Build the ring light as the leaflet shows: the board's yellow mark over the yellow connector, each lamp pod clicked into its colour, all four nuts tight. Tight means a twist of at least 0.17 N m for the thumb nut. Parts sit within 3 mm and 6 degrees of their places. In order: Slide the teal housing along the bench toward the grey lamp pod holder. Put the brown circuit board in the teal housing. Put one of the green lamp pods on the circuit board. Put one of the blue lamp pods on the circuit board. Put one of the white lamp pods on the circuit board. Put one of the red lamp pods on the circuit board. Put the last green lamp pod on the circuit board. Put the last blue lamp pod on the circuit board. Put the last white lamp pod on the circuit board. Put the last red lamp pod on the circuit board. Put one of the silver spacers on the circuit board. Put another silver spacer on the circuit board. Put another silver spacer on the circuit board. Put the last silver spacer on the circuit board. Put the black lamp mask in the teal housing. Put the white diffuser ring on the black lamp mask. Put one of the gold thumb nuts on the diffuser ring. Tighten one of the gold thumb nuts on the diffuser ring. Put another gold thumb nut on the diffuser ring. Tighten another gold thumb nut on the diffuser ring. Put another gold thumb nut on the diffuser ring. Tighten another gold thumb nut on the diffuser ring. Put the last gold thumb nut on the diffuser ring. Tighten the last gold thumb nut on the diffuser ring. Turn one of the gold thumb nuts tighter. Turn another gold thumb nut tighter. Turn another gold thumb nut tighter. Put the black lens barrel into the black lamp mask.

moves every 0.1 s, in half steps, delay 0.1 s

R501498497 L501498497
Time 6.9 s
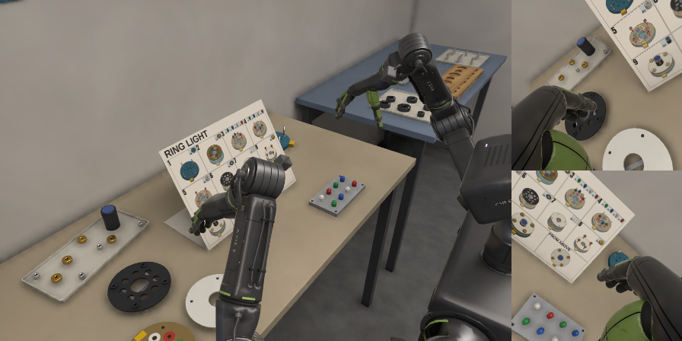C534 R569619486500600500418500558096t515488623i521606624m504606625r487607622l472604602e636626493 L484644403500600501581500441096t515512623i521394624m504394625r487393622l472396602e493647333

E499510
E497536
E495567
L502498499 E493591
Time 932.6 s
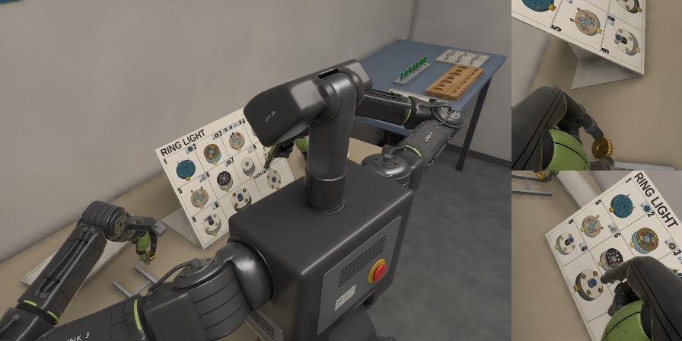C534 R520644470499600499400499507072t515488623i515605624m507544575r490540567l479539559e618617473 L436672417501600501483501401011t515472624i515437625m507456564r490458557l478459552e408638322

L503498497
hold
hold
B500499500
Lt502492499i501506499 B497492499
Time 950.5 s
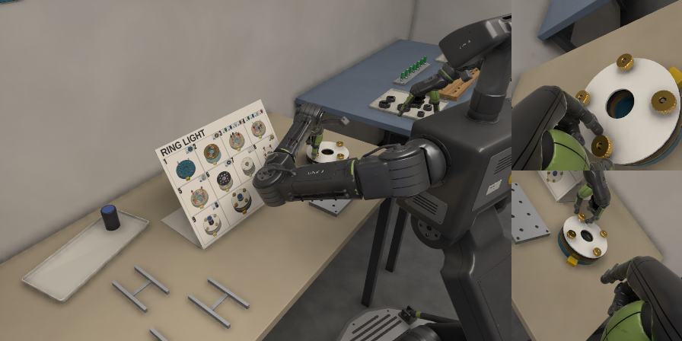C534 R633644543499600499402499521072t515488623i515605624m507544575r490540567l479539559e731617533 L552678541501600500476501403016t515474625i516431626m506456572r490459564l479460557e511647452

Lt501489498i501511498
Lt498491498
Lt497492498i502509498
Lt496491498i503509498
Lt496491498i505510497
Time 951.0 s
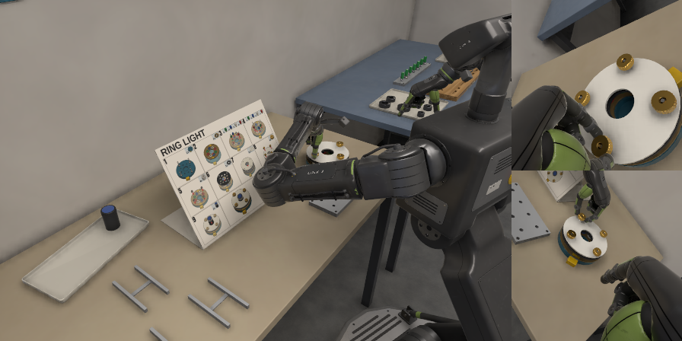C534 R633644543499600499402499521072t515488623i515605624m507544575r490540567l479539559e731617533 L552678541501600500476501403009t515470624i515435625m507456572r490459564l479460557e511647452

Lt495489498i505510497
Lt495488498i505511497
Lt496487498i504511497
Li503512498
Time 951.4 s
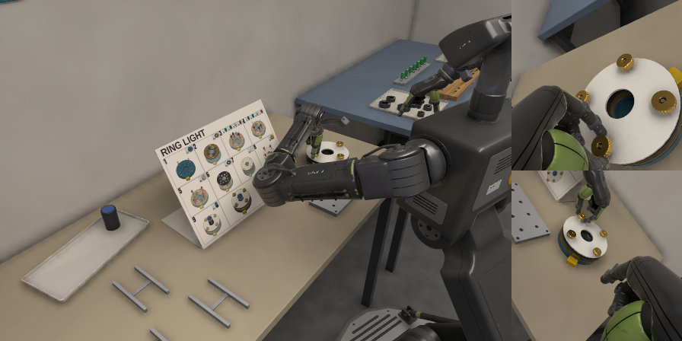C534 R633644543499600499402499521072t515488623i515605624m507544575r490540567l479539559e731617533 L552678541501600500476501403008t508469624i522437625m507456572r490459564l479460557e511647452

Lt500488499
Lt496498500i503501500
Lt494501500i504498500
L499500497t496502500i503497500
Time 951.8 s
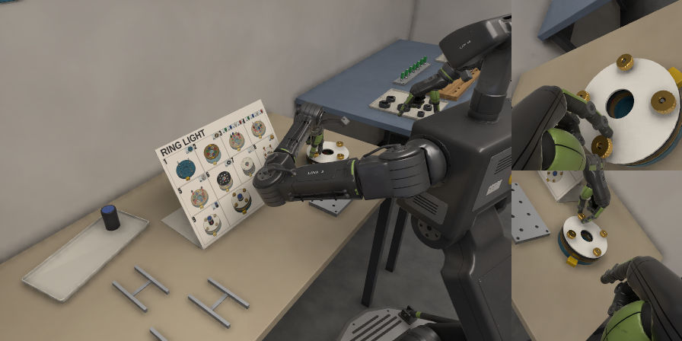C534 R633644543499600499402499521072t515488623i515605624m507544575r490540567l479539559e731617533 L552677541501600500476501403002t502465625i528441625m507456572r490459564l479460557e511647452

Lt502505500i498494500
Lt510508500i491492500
Lt516508500i486493500
Lt514504499i487497499
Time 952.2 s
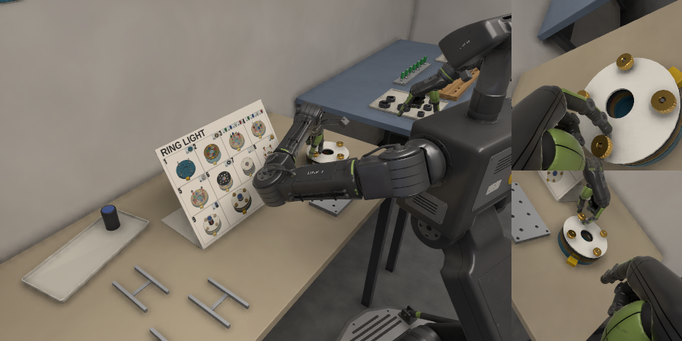C534 R633644543499600499402499521072t515488623i515605624m507544575r490540567l479539559e731617533 L552678541501600500476501403012t505471625i525433626m507456572r490459564l479460557e511647452

Lt508498499i493502499
Lt503492499i498508499
Lt501489498i501511499
Lt498491498i501510498
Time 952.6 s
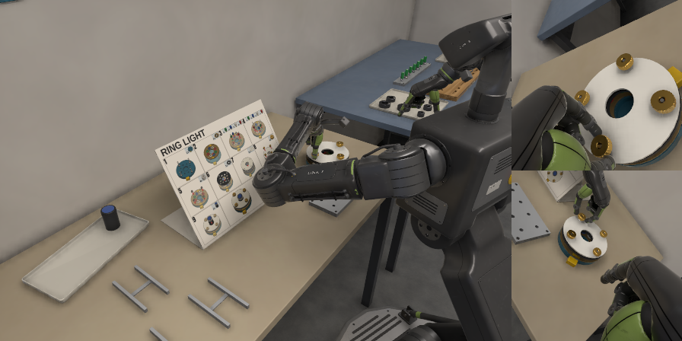C534 R633644543499600499402499521072t515488623i515605624m507544575r490540567l479539559e731617533 L552678541501600500476501403011t516471624i515434625m507456572r490459564l479460557e511647452

Li502509498
Lt497492498i503509498
Lt496491498i504510498
Lt495490498i505510497
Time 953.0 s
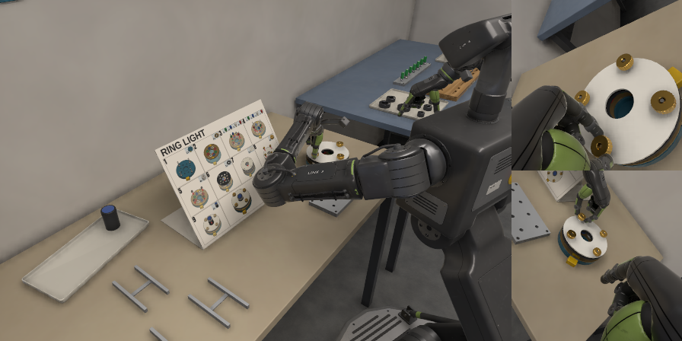C534 R633644543499600499402499521072t515488623i515605624m507544575r490540567l479539559e731617533 L552678541501600501476501403009t514470624i517435625m507456572r490459564l479460557e511647452

Lt495489498i505511497
Lt496488498i504511497
Lt498487499i503511498
Lt499487499i501511498
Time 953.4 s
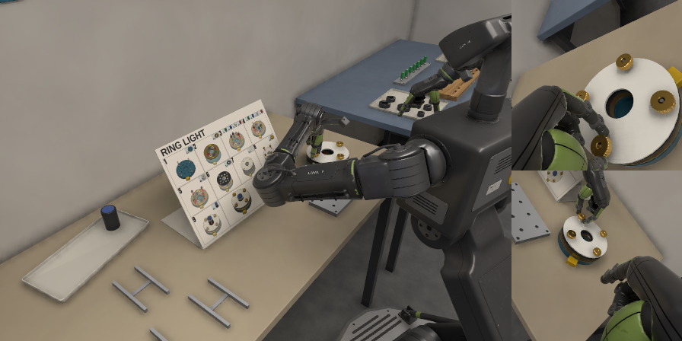C534 R633644543499600499402499521072t515488623i515605624m507544575r490540567l479539559e731617533 L552678541501600500476501403005t506468624i525439625m507456572r490459564l479460557e511647452

Lt496497500i503502500
Lt495500500i504499500
Lt495502499i504498499
Lt499504500i500496500
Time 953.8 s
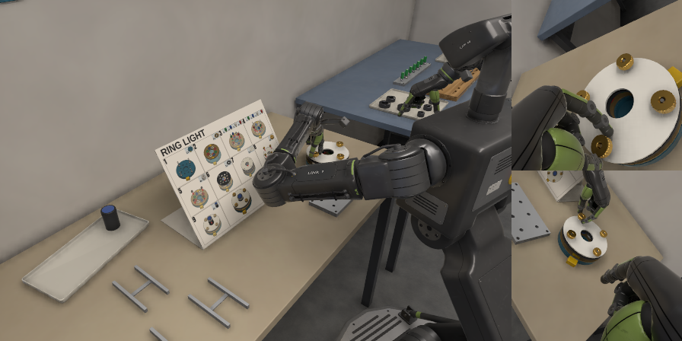C534 R633644543499600499402499521072t515488623i515605624m507544575r490540567l479539559e731617533 L552678541501600500476501403003t500466625i530440625m507456572r490459564l479460557e511647452

Lt507507500i494493500
Lt514508500i487492500
Lt516506500i486494500
Lt511501499i491499500
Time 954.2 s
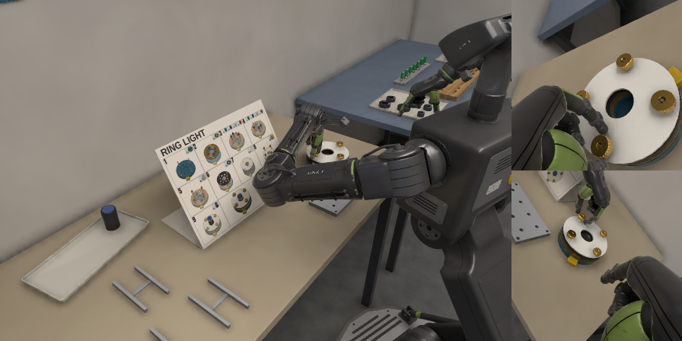C534 R633644543499600499402499521072t515488623i515605624m507544575r490540567l479539559e731617533 L552678541501600500476501403014t509473625i521432625m507456572r490459564l479460557e511647452

Lt505495498i497506499
Lt501490498i500511498
Lt500490498i501511498
Lt498492499
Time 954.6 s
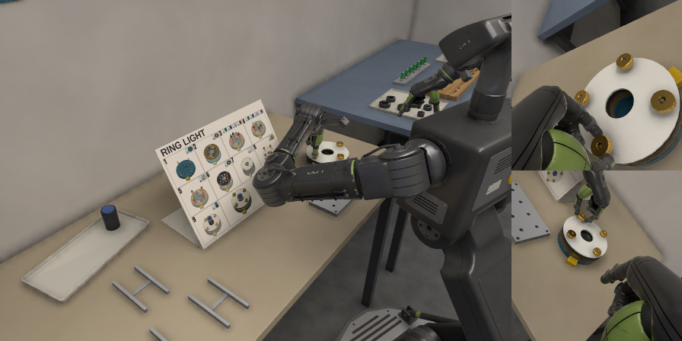C534 R633644543499600499402499521072t515488623i515605624m507544575r490540567l479539559e731617533 L552678541501600500476501403009t516470624i515435625m507456572r490459564l479460557e511647452

Lt497492498i502509498
Lt496491499i504509498
Lt495491498i505510497
Lt495490498i505511497
Lt495488498i504511497
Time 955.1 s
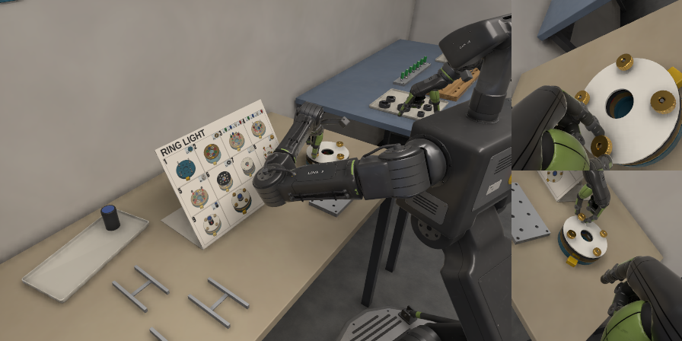C534 R633644543499600499402499521072t515488623i515605624m507544575r490540567l479539559e731617533 L552678541501600500476501403009t512469624i519436625m507456572r490459564l479460557e511647452

Li503512498
Lt498487499i502512498
hold
Lt495498500i503500500
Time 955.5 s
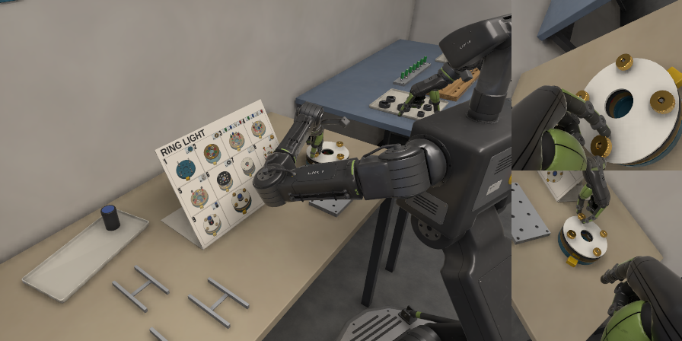C534 R633644543499600499402499521072t515488623i515605624m507544575r490540567l479539559e731617533 L552678541501600500476501403003t504466624i526440626m507456572r490459564l479460557e511647452

L498500499t495501500i505497500
Lt497503500i503496500
Lt503506499i497493499
Lt511508499i489492499
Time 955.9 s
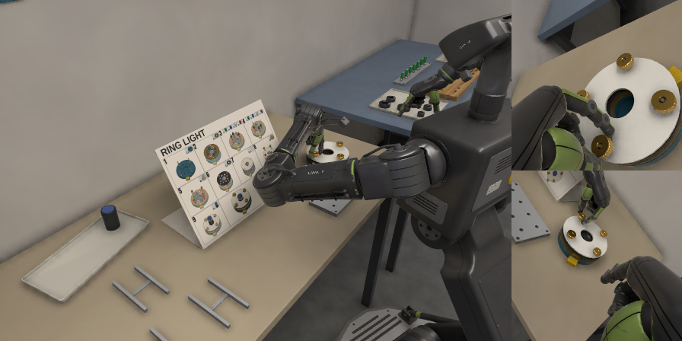C534 R633644543499600499402499521072t515488623i515605624m507544575r490540567l479539559e731617533 L551678541501600500476501403004t499466625i531439625m507456572r490459564l479460557e511647452

Lt516508499i485493500
Lt513504499i488498500
Lt507498500i494504500
Lt502491499i499509499
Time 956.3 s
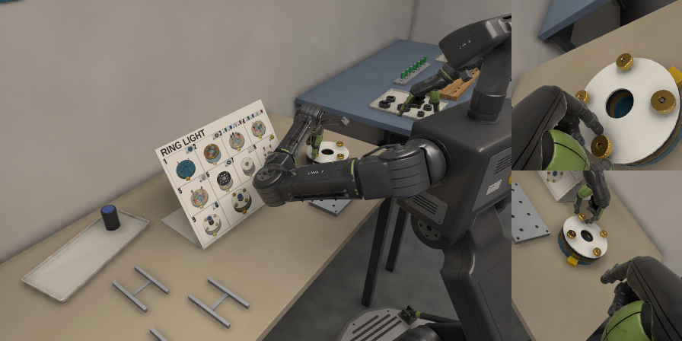C534 R633644543499600499402499521072t515488623i515605624m507544575r490540567l479539559e731617533 L552678541501600500476501403016t514474624i516431625m507456572r490459564l479460557e511647452

Lt501489499i501511499
Lt499491498i502510498
Lt498492498
Lt497492498i503509497
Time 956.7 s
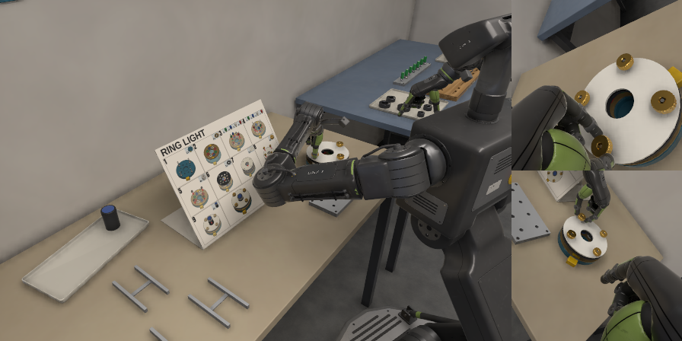C534 R633644543499600499402499521072t515488623i515605624m507544575r490540567l479539559e731617533 L552678541501600501476501403009t516470624i515435625m507456572r490459564l479460557e511647452

Lt495491498i504510497
Lt495490498i505510497
Lt495489498i505511497
Lt496488499i504511498
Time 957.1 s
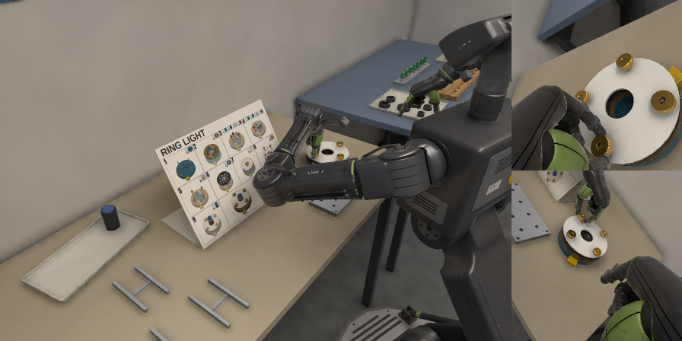C534 R633644543499600499402499521072t515488623i515605624m507544575r490540567l479539559e731617533 L552678541501600500476501403008t510469624i521436625m507456572r490459564l479460557e511647452

Lt498487499i503512498
Lt499487499
Lt496497499i503502499
Lt495501499i504498499
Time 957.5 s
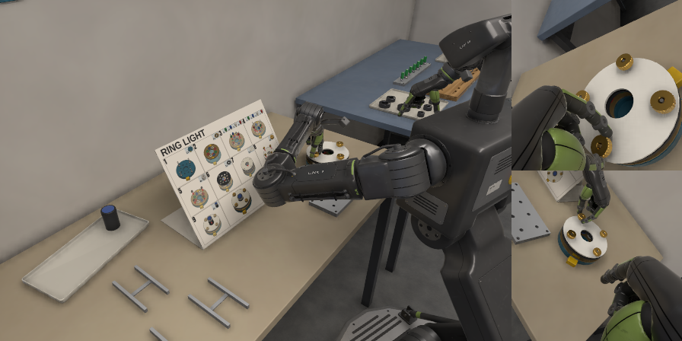C534 R633644543499600499402499521072t515488623i515605624m507544575r490540567l479539559e731617533 L552678541501600500476501403002t503465625i528441625m507456572r490459564l479460557e511647452

Lt496502499i504497500
Lt500505500i499495500
Lt508508500i492493500
Lt514508500i486493500
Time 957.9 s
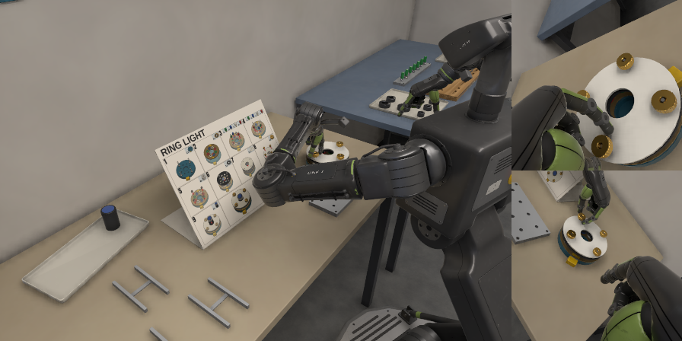C534 R633644543499600499402499521072t515488623i515605624m507544575r490540567l479539559e731617533 L552678541501600500476501403007t500468624i530437625m507456572r490459564l479460557e511647452

Lt515505500i487495500
Lt510500500i492501500
Lt505493499i498507499
Lt501489498i500511498
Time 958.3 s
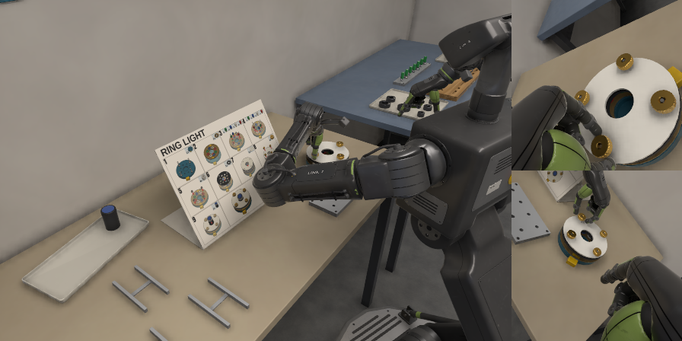C534 R633644543499600499402499521072t515488623i515605624m507544575r490540567l479539559e731617533 L552678541501600500476501403014t516473624i515432625m507456572r490459564l479460557e511647452

Lt498490498i501510498
hold
Lt497492498i503509498
Lt496491498i504510498
Lt495490498i505510498
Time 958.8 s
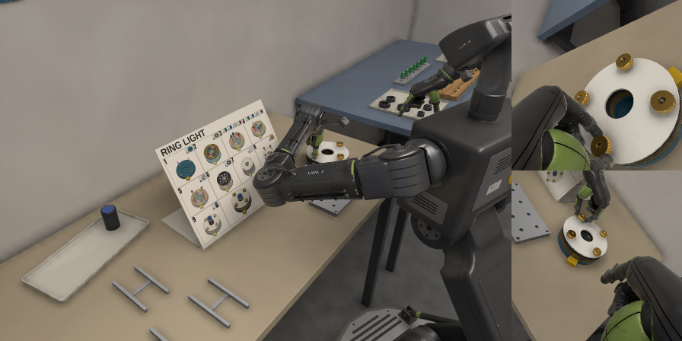C534 R633644543499600499402499521072t515488623i515605624m507544575r490540567l479539559e731617533 L552678541501600500476501403009t515470624i516435625m507456572r490459564l479460557e511647452

Lt495489498i505511497
Lt496488498i505511497
Lt497487498i503512497
Li501511498
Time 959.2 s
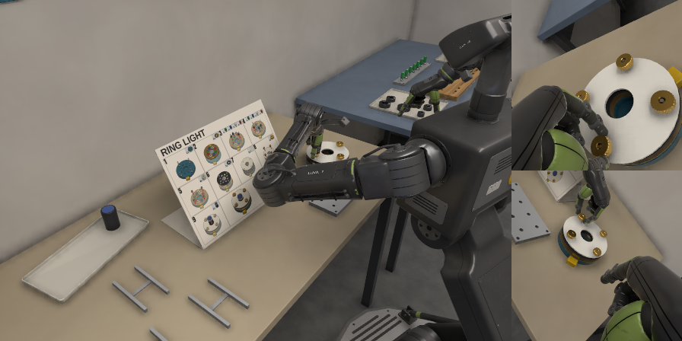C534 R633644543499600499402499521072t515488623i515605624m507544575r490540567l479539559e731617533 L552678541501600500476501403007t508468624i524438625m507456572r490459564l479460557e511647452

Lt496497500i503502500
Lt495499500i504499500
Lt494501500i504498500
Lt498503500i501496500
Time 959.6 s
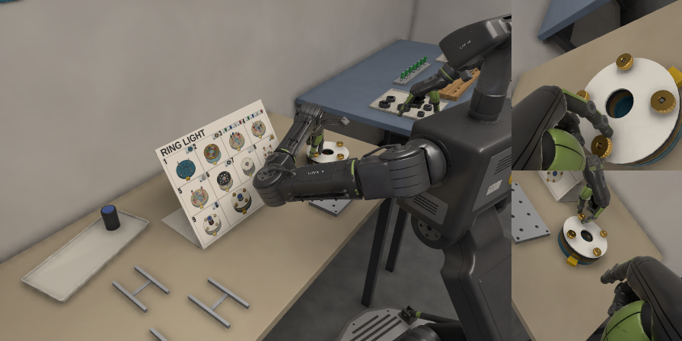C534 R633644543499600499402499521072t515488623i515605624m507544575r490540567l479539559e731617533 L552678541501600500476501403003t501466624i529441625m507456572r490459564l479460557e511647452

Lt505507500i495493500
Lt513508500i488492500
Lt516507500i485494500
Lt512502500i489499500
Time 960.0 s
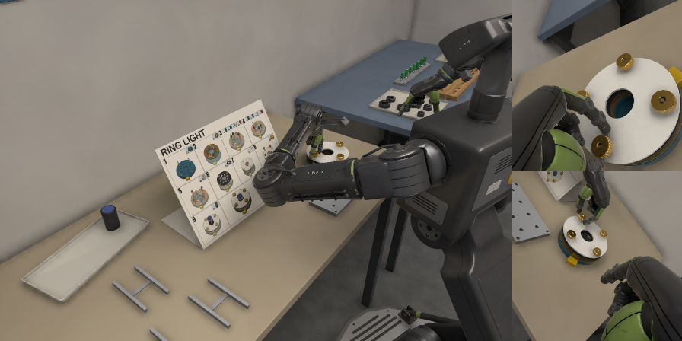C534 R633644543499600499402499521072t515488623i515605624m507544575r490540567l479539559e731617533 L552678541501600500476501403012t505471625i525433625m507456572r490459564l479460557e511647452

Lt506496499i495505499
Lt502490498i500510498
Lt501489498i502511498
Lt498491498i502510498
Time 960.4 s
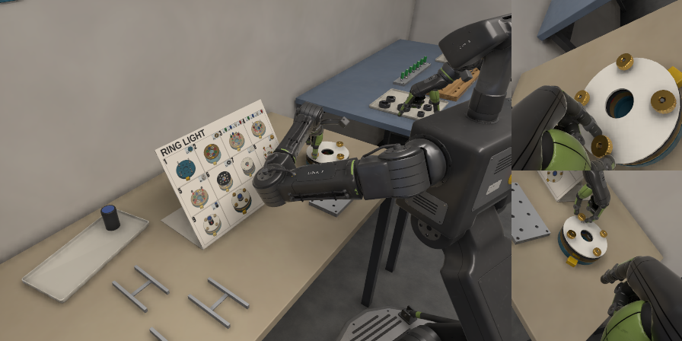C534 R633644543499600499402499521072t515488623i515605624m507544575r490540567l479539559e731617533 L552678541501600500476501403010t516471624i515434625m507456572r490459564l479460557e511647452

Lt497492498
Lt496492498i503509498
Lt495491498i504510498
Lt495490498i505510497
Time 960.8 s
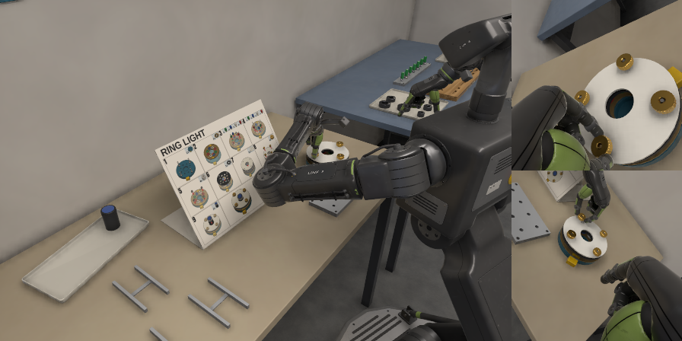C534 R633644543499600499402499521072t515488623i515605624m507544575r490540567l479539559e731617533 L552678541501600500476501403009t513470624i517435625m507456572r490459564l479460557e511647452

Lt495488498i505511497
Lt496488498i504512497
Lt498487499i502511498
Li500511498
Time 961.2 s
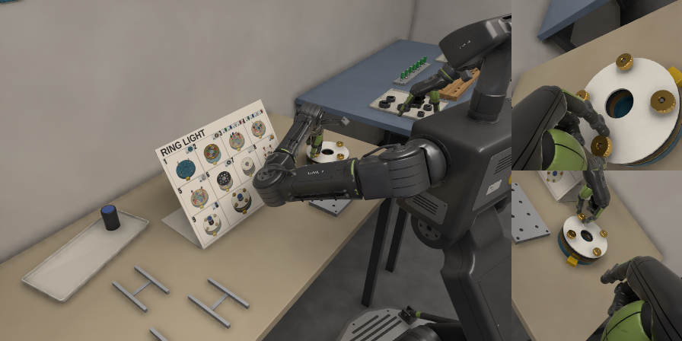C534 R633644543499600499402499521072t515488623i515605624m507544575r490540567l479539559e731617533 L552678541501600500476501403005t505467624i525439625m507456572r490459564l479460557e511647452

Lt496498500i503501500
L498500499t495501500i505498500
Lt496502500i504497500
Lt502505500i498494500
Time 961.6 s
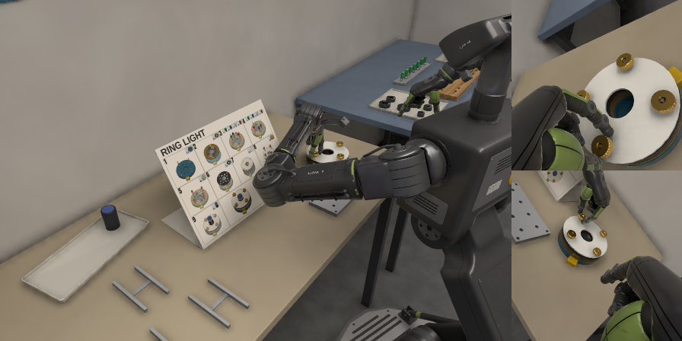C534 R633644543499600499402499521072t515488623i515605624m507544575r490540567l479539559e731617533 L552678541501600500476501403003t499466625i530440625m507456572r490459564l479460557e511647452

Lt510508500i491492500
Lt515508500i485493500
Lt514504499i487497500
Lt508499499i493502500
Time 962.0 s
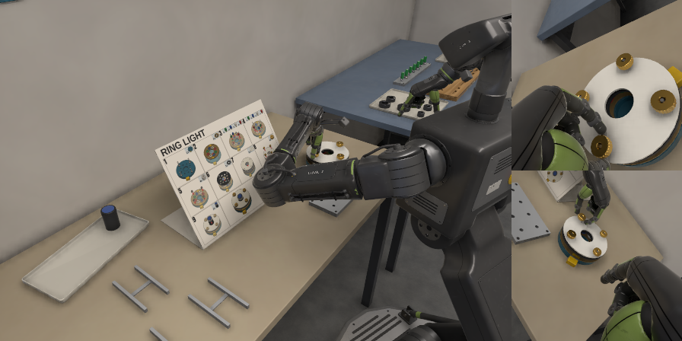C534 R633644543499600499402499521072t515488623i515605624m507544575r490540567l479539559e731617533 L552678541501600500476501403015t511474625i519431626m507456572r490459564l479460557e511647452

Lt504493499i499508499
Lt501489498i501511498
Lt498491498i501510498
hold
Lt497492498i503509497
